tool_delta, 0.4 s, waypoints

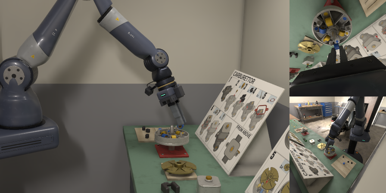R 131 340 1250, 40 90 -18, 40 0 91, 14. Camera 1276, 0 20 98, 100 -2 0

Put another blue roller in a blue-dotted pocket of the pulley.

R511500521500500500494
